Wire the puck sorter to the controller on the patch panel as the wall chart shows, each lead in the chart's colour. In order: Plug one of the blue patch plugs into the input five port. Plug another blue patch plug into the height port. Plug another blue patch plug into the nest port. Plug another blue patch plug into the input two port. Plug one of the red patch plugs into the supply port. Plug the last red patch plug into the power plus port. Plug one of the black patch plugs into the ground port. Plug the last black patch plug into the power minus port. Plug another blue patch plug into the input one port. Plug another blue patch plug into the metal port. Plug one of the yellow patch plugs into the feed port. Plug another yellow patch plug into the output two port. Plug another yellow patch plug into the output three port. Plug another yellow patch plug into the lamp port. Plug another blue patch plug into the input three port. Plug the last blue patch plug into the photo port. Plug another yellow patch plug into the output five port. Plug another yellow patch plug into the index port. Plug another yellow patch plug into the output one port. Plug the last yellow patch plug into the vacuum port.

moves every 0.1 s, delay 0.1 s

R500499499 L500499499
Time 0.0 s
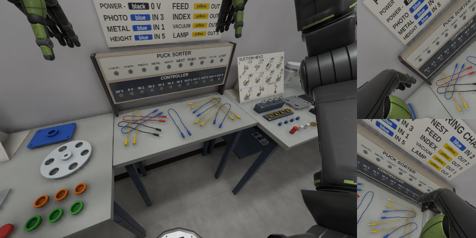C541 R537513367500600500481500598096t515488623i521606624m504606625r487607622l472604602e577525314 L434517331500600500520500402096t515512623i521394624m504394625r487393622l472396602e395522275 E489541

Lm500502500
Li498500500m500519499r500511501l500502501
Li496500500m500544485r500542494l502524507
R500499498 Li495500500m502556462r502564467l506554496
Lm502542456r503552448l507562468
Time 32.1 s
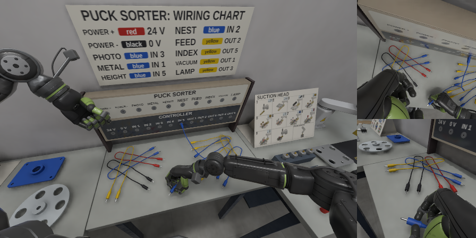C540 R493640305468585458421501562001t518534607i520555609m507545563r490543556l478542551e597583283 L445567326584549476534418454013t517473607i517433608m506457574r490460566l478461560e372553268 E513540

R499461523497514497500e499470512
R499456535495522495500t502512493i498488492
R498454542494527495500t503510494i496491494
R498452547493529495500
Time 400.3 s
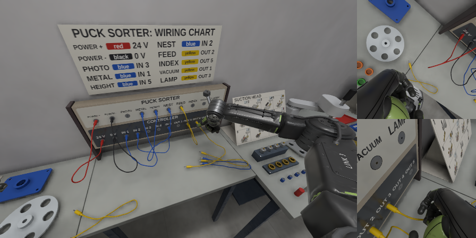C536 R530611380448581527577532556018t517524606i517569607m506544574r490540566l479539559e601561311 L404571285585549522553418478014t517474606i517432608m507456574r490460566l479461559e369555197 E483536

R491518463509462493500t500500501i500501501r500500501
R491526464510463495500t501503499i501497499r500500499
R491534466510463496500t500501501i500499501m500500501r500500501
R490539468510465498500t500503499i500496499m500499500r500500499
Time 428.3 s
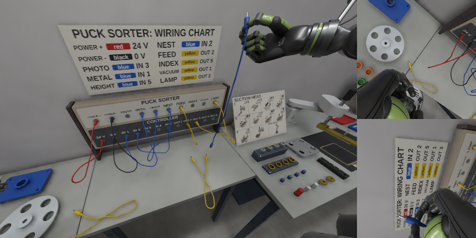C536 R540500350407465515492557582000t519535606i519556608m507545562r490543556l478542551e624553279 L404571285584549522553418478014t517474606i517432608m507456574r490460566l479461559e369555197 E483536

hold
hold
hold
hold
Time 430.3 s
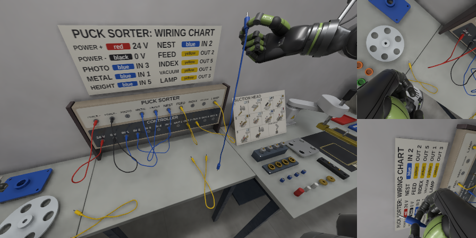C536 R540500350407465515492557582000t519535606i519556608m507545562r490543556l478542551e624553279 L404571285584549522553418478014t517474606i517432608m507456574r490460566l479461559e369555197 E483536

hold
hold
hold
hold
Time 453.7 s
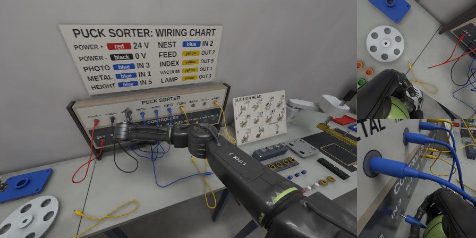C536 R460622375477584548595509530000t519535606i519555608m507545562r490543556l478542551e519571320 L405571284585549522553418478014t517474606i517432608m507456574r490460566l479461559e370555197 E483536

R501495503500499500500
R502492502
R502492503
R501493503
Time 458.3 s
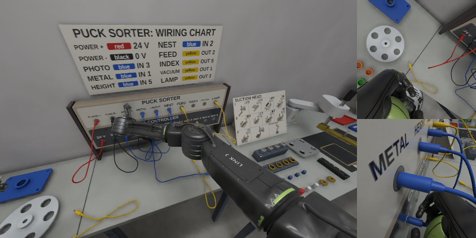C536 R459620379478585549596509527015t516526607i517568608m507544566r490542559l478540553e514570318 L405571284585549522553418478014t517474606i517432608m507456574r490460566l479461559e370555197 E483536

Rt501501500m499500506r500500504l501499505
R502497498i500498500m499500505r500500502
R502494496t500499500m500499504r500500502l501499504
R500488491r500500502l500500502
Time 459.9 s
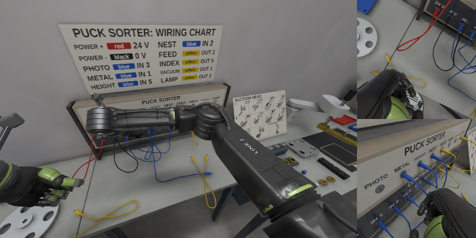C536 R449590352457585531572512568015t517526607i517568608m507544574r490540566l479539560e527552325 L443589294580559511559428462014t517474606i517433608m507456574r490460566l479461559e371574231 E483536

R530465498496491513500 L562527515504507506500
R535469498493492513500 L563526515505507506500
R540474496490493514500 L563525515505507506500
R549481491485493514500e566509500 L563525514505507506500
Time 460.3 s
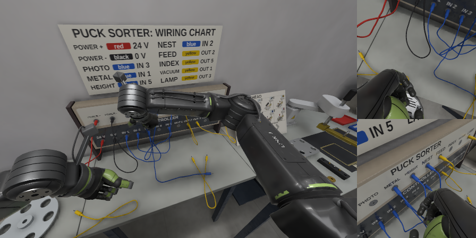C536 R462577350438577516559532574015t517526607i517568608m507544574r490540566l479539560e550551328 L469601301575566507560436451014t517474606i517433608m507456574r490460566l479461559e385585259 E483536

R557488487481493514500e572514493 L563525514505508506500
R562493484480494513500e575516485 L561526516507509506500
R565498483481495511500 L557528520508511508500
R564495483485496508500 L552528526511515510500
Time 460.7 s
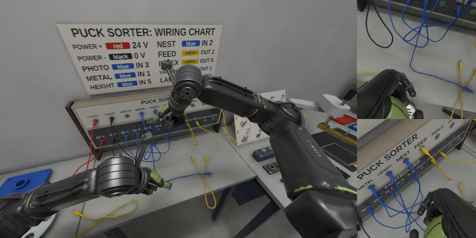C536 R487573343424565491544561566015t517526607i517568608m507544574r490540566l479539560e581557322 L495612308569572503558447438014t517474606i517433608m507456574r490460566l479461559e406590277 E483536

R563495483488497505500t500501500i500499500 L547530531514519511500e539498521
R563496483490497504500 L544532536518521510500e536496517
R564496484492497504500 L543533540520522510500
R566497484492498504500 L542534541520522509500
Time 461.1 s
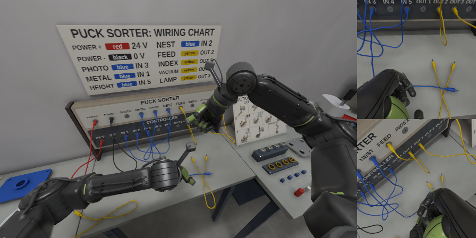C536 R514571336420557479537573558014t517527607i517567608m507544574r490540566l479539560e606560305 L515627323557582502541473413014t517474606i517433608m507456574r490460566l479461559e423590285 E483536

R566497484492498503500i500499500 L539532539519521507500
R561497485493498503500 L532529531516517504500e528515498
R552496487494498503500 L523526522512512502500e523519494
R537497490495499502500 L513520512507506501500e516517493
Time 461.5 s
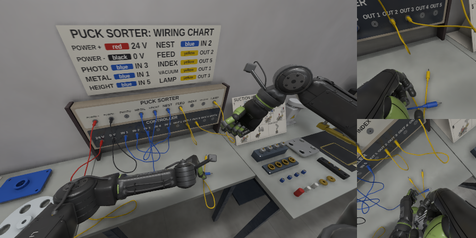C536 R542570330418549472531581550013t517527607i517567608m507544574r490540566l479539560e622556282 L530641338552585507517498401014t517474606i517433608m507456574r490460566l479461559e434595286 E483536

R523499492 L505513506504502500500e510513494
R511500495498500500500 L500506503e505508496
R503499498
hold
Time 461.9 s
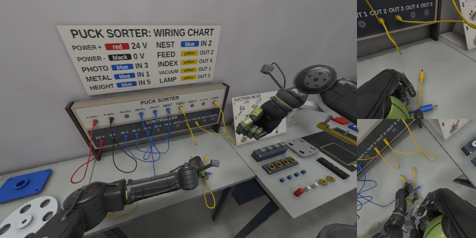C536 R547570329417548470531582548013t517527607i517567608m507544574r490540566l479539560e624555276 L531643339552585509516500401014t517474606i517433608m507456574r490460566l479461559e437598284 E483536

hold
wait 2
R498499498 L498499499
R497499498
hold
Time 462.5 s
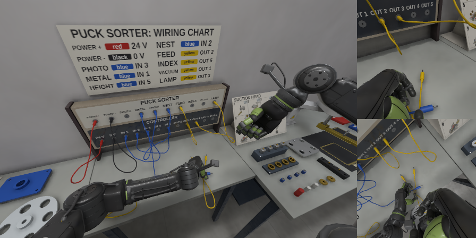C536 R546570329418548471531582548013t517527607i517567608m507544574r490540566l479539560e624555276 L531643339552585509516500401014t517474606i517433608m507456574r490460566l479461559e437598284 E483536

L499498499
hold
hold
L501501499500503500500
L502504500500508500500
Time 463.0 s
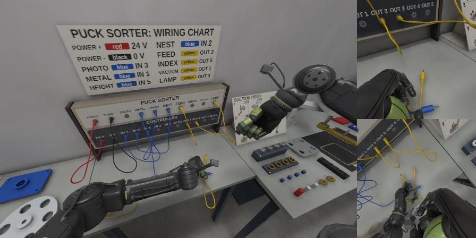C536 R546570328418548470531582548013t517527607i517567608m507544574r490540566l479539560e624555276 L531644339552585508515500401014t517474606i517433608m507456574r490460566l479461559e437598284 E483536

L505508501500513500500
L508510501500517500500e503502499
L509512500500518500500e505502499
L507512500500515500500e506502499
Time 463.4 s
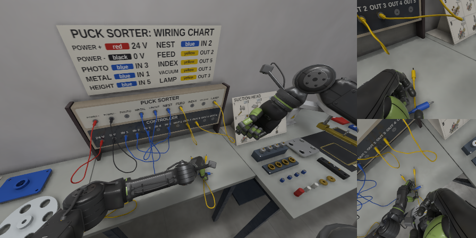C536 R546570328418548471531582548013t517527607i517567608m507544574r490540566l479539560e624555276 L534648339552585495492500400014t517474607i517433608m507456574r490460566l479461559e437598284 E483536

L504510500500509499500e507505498
L502510499500504499500e506507496
R499498499 L501508499e506506497
L500506499
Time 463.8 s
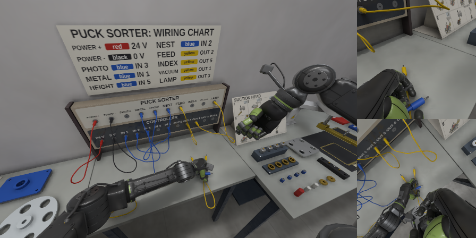C536 R546570329418548470531582548013t517527607i517567608m507544574r490540566l479539560e624555276 L536653339552585491483500401014t517474606i517433608m507456574r490460566l479461559e439600283 E483536

hold
hold
Lt500495500i500505500
hold
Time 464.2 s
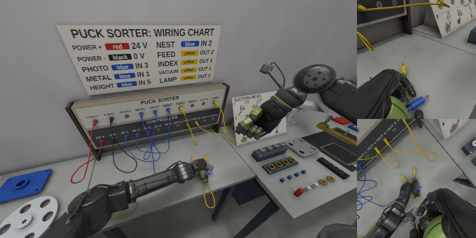C536 R546570329418548471531582548013t517527607i517567608m507544574r490540566l479539560e624555277 L536653340552585491483500401014t517473606i517433608m507456574r490460566l479461559e440601283 E483536

Li501505500
Li501505500
Li501505500
L500499499t499497500i500505500
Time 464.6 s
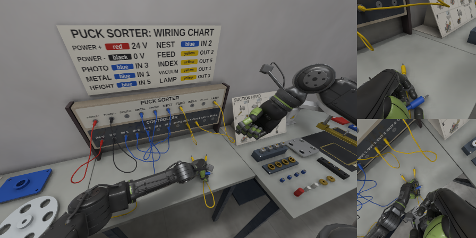C536 R546570329418548471531582548013t517527607i517567608m507544574r490540566l479539560e624555277 L536653339552585491483500401006t518470607i519441608m507456574r490460566l479461559e440601283 E483536

L500497499t499496500i500505500
L500494499t499496500i500505500
L500490499t500500499i500501499
L499485499t501493496i502507496m500500499r500500499l500500499
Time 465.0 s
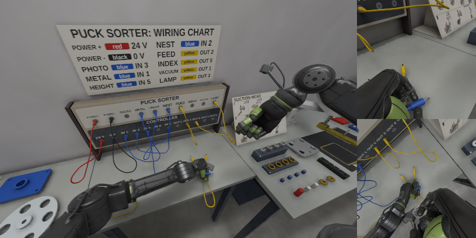C536 R546570329418548470531582548013t517527607i517567608m507544574r490540566l479539560e624555276 L536652339552585491483500401003t517468607i518443609m507456574r490460566l479461559e439600283 E483536

L499482498t502486492i503513491m500500497r500500497l500500497
L499487498t502481490i503517489
L500494499500501500500i503516489m500500497r500500497
Lm500500497r500500497l501499498
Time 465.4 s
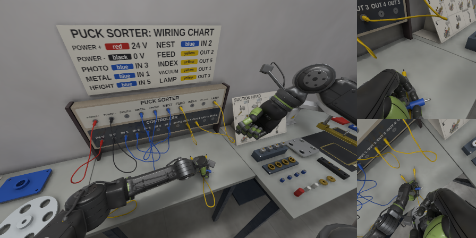C536 R546570329418548471531582548013t517527607i517567608m507544574r490540566l479539560e624555276 L536647339552585491483500401000t517465606i519444608m507456571r490460563l479461557e438598284 E483536

L499499499t502485492i503515490m500500497l501499498
L499498498t502490495i502512493m500500497r500500497l501499498
R499499498 L498491498500499500500t502493497i502509496m500500497r500500497l500500498
L494482498500498500500i501509495m500500497l500500498
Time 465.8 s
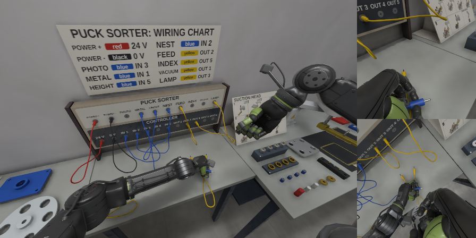C536 R546570329418548471531582548013t517527607i517567608m507544574r490540566l479539560e624555276 L536646339552585491483500401000t517465606i520444608m507456567r491460560l479460554e438598284 E483536

L484470497499494500500m500500497r500499497l500500498e485489504
L474460495498490500500e477486504
L463453494497486500500t501491495i502509494m500499498r499499498l500499498e471484503
L455451494496483500500t501490494i502511493r499499499
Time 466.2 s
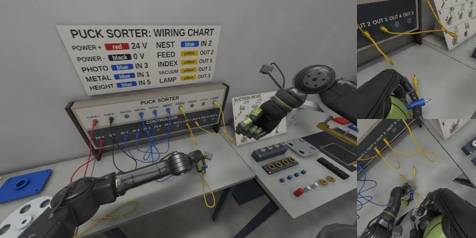C536 R546570329418548470531582548013t517527607i517567608m507544574r490540566l479539560e624555276 L526631338553585496497497400000t517466606i518444608m507456564r490459557l479460552e428593285 E483536

L451449493496482500500t502488493i503512492
L451450492496482500500t502486493i502514491r500498499l500499500
L450451491495481500500t502485491i499515489e472478498
L451452491495481499500t503483490i504517488e473475498
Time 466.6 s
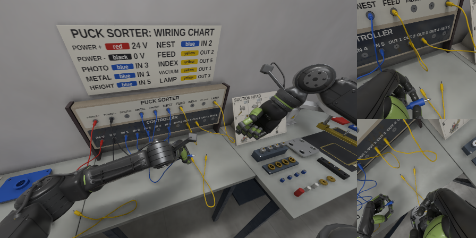C536 R546570329418548470531582548013t517527607i517567608m507544574r490540566l479539560e624555276 L505610336553584506524491403000t517465606i519445608m507455563r490457556l478458551e414585284 E483536

L451451493496482499500e477473498
L452450494496482499500e478474497
L453451496496480499500i504516489e483473498
L455457499495478498500e486476498
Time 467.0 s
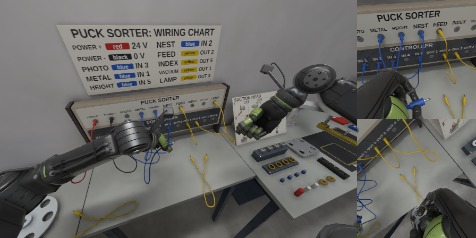C536 R546570329418548470531582548013t517527607i517567608m507544574r490540566l479539560e625555276 L485589334552584516550486414000t517465606i519445608m507455563r490457556l478458551e405574282 E483536

L458470504495474497500e490473499
L461483509495469496500e491468499
L463496514495465494500e491466498
L464504518495462493500e497475500
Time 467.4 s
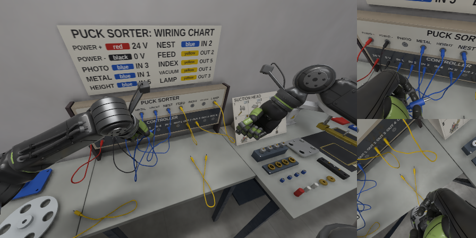C536 R546570329418548471531582548013t517527607i517567608m507544574r490540566l479539560e625555276 L468581338547582532580476445000t517465606i519445608m507455563r490457556l478458551e400562281 E483536

L464509520496461493500e504493503
Re500499501 L465509521498461493500e509503506
L465511521499461492500t502485492i503515490e508508505
L467509520500464492500t502488494i503513492m500500499
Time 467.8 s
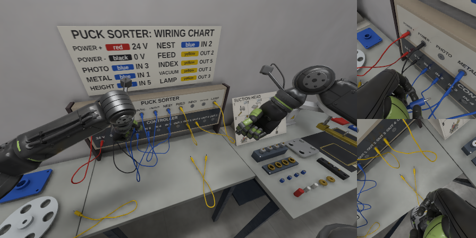C536 R546570329418548470531582548013t517527607i517567608m507544574r490540566l479539560e625555276 L453586349532579552593464498000t517465606i519445608m507455563r490457556l478458551e402561283 E483536

L472507522501471494500t502486492i503514490
L478508526501479496500t502484491i503516489
L485506528501489498500
L490504527
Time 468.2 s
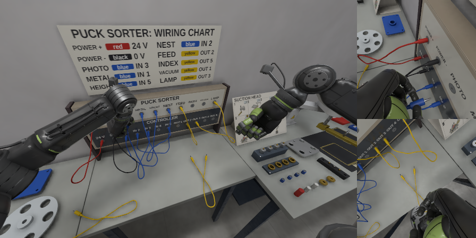C536 R546570329418548471531582548013t517527607i517567608m507544574r490540566l479539560e625555276 L443589360519577561587458527000t517465606i519445608m507455562r490457556l478458551e407563285 E483536

L493502521t503484490
L496500513
L498499505t503485492i503515490
L499499501500500500500t502490495i502511493m500499500l500500499
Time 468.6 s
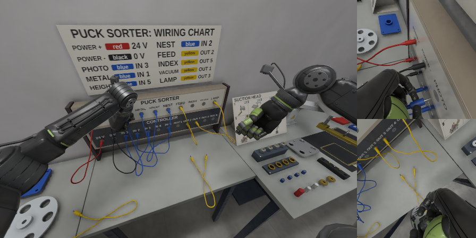C536 R546570328418548470531582548013t517527607i517567608m507544574r490540566l479539560e625555276 L441590367518577561587458527000t517465606i519445608m507455562r490457556l478458551e410563287 E483536

Lt501493496i501508495
hold
L500499498501500500500
hold
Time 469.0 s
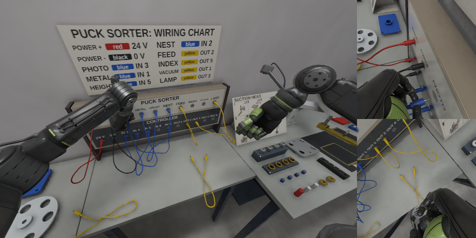C536 R546570328418548471531582548013t517527607i517567608m507544574r490540566l479539560e625555276 L441590367518577561587458527001t517465606i519444608m507454562r490457556l478458550e410563287 E483536

hold
hold
L497500500
L495500502
L496500504
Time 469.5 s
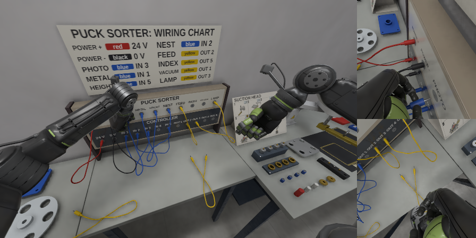C536 R546570328418548471531582548013t517527607i517567608m507544574r490540566l479539560e625555276 L440591368518577561587458527001t517465606i519444608m507454562r490457556l478458550e410563287 E483536

L497499504
L498498504500499500500
L498497504
L498496503499499500500
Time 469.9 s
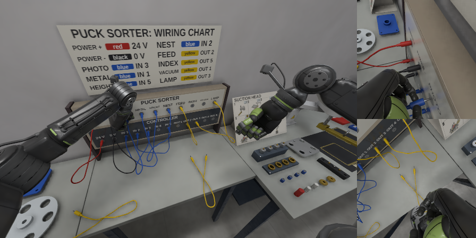C536 R546570328418548470531582548013t517527607i517567608m507544574r490540566l479539560e625555276 L439591370518577561586458528001t517465606i519444608m507454562r490457556l478458550e411562288 E483536

L497496502499498499500i502509495l500500501
Lt502491495i502511493
L498498501t503489494i503513492
Lt503487493i503514491
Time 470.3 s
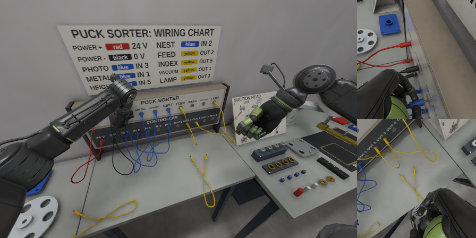C536 R546570329418548471531582548013t517527607i517567608m507544574r490540566l479539560e625555276 L439590371517578561585458530001t517465606i520444608m507454562r490457556l478458551e412562289 E483536

Lt503485492i503516490l501500500
Lt503484491i504517489
hold
Li504517488
L498498502500499500500
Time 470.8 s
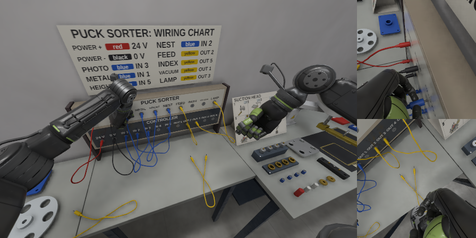C536 R546570329418548470531582548013t517527607i517567608m507544574r490540566l479539560e625555276 L439590371517578561586458530001t517465606i519444608m507454562r490457556l478458551e412562289 E483536

L497497505
L496496507
L495496508e504492502
L495498507
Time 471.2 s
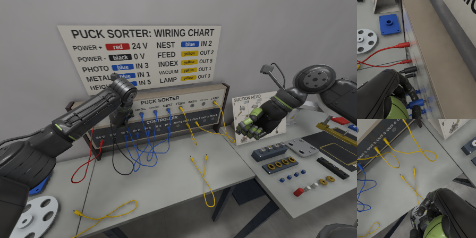C536 R546570329418548471531582548013t517527607i517567608m507544574r490540566l479539560e624555277 L438590373517578560585458531001t516465605i518444608m507454562r490457556l478458551e414560290 E483536

L496500506
L497500506
L497499507
L496498508
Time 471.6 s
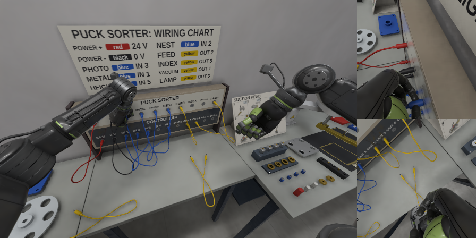C536 R546570329418548471531582548013t517527607i517567608m507544574r490540566l479539560e624555278 L438589374517578560585458531001t515465605i518444608m507454562r490457556l478458551e414560291 E483536

L495498508
hold
L495499506
L496500502
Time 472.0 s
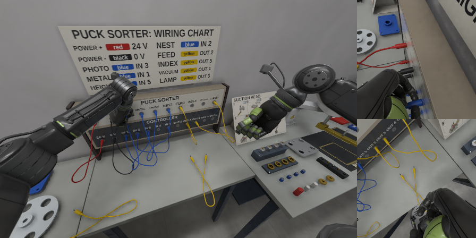C536 R546570329417548471531582548013t517527607i517567608m507544574r490540566l479539560e624555278 L437589375517578560585458531000t514464605i518444608m507454562r490457556l478458551e414559291 E483536

L497500498
L498500498
hold
hold
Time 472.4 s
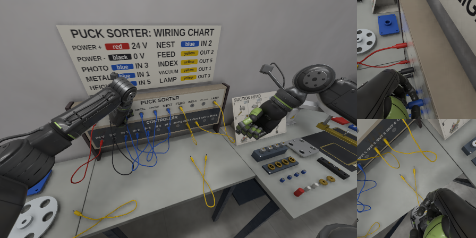C536 R546570329418548470531582548013t517527607i517567608m507544574r490540566l479539560e624555277 L438589373517578561585458531001t515465605i518444608m507454562r490457556l478458551e413560289 E483536

hold
R494503503503501498500 L498499499
R488510510506502496500
R479521518510504492500i500501500
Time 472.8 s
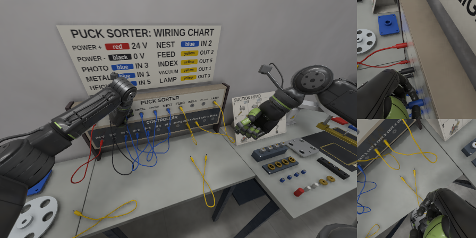C536 R544572331419552474534579551013t517527607i517567608m507544574r490540566l479539560e624556279 L438589373517578561585458531001t515465605i518444608m507454562r490457556l478458551e413560289 E483536

R472530524514507489500 L498499500t503488494i503513492
R467538527517509487500 Lt501496498i501505498
R467545526519509485500 Lt500501500i500499500
R473552521519509484500 L497497498t500504501i500497500
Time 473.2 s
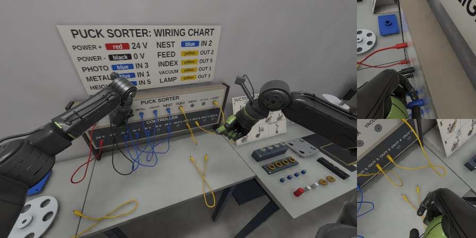C536 R532589343428570496553558562014t517527607i517568608m507544574r490540566l479539560e617562292 L438589373517578561585458531001t515465606i518443609m507454562r490457556l478458551e414560289 E483536

R479557515518509484500e478521528 L497495496t500501500i500499500
R485560510518510484500e476527525 L498489488t501502500i500498500
R488562507517509483500e470535525 L499484479t500506500i499492500m500500501r500501501l500500501
R488562505516509483500e465540524 L498479470500501499500t500509500i498488499m500501505r500502504l500502504
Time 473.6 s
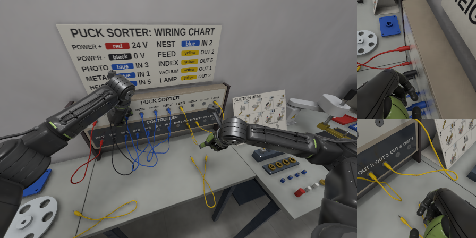C536 R526615349448582523571527565014t517527607i517568608m507544574r490540566l479539560e607573302 L437585369517578561585458531007t515469606i518440609m507454562r490457556l478458551e411559287 E483536

R488560505514508484500 L494477463501503498500t501508500m500501506l500501503
R489552505511507487500 L485478457502508495500m500500506r500502507l501502505
R491542506508505491500 L475480453502512491500t502500501i500499500m499500506r500501505l500500503e450500464
R494527505505503495500 L465481451501516488500m499501505r500500504l500500503e445502451
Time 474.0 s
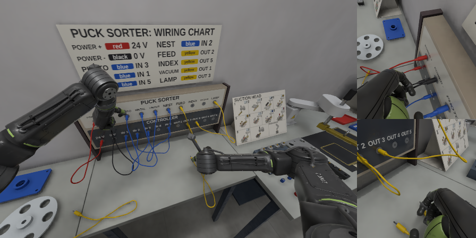C536 R522639354467585541580502560014t517527607i517568608m507544574r490540566l479539560e593588308 L431575349531574560584449518019t517476606i517430608m506455571r490460563l478460557e395558277 E483536

R497515503 L460482449501519487500t501500500m500501505r500500503l501501503e447507443
R499506501 L462485447501520486500t500499500i500501500l501501503e452510436
R500502500500500499500 L467490444500519487500
L472494441499517488500t500497499i500503499m500500499l501500500
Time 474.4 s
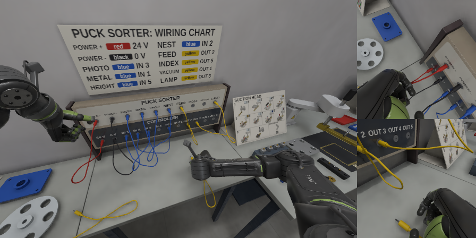C536 R522642355468585542580500560014t517527607i517568608m507544574r490540566l479539560e591591309 L418570330557565550576435498017t517475607i517431608m507456574r490460566l479461559e375562251 E483536

L476497438499516489500t500499500i500501500m499500500l500500501
L478500436499515489500t500498499i500503499m500500499l500500499
L479502437498515490500t500501500i500500501m500500501l500500501
L481501442497514491500t500499499i500503499m500500499l500500499
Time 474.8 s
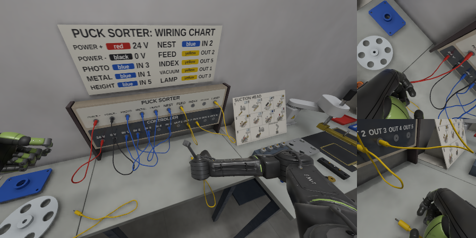C536 R522642355468585542580500560014t517527607i517568608m507544574r490540566l479539560e591591309 L409570303575556535564425484014t517473606i517433607m506456574r490460566l479461559e367563219 E483536

L485500449497512492500t500500501i500499500m500500501l500500501
L489500462498509494500
L493500475499506496500m500500501
L497500487499504498500
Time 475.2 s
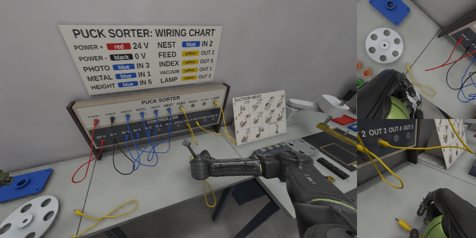C536 R522642355468585542580500560014t517527607i517568608m507544574r490540566l479539560e591591310 L404571286584549523554419478014t517473607i517432607m506456574r490460566l479461560e369556199 E483536

hold
hold
L502499500500500500500
Li500501500
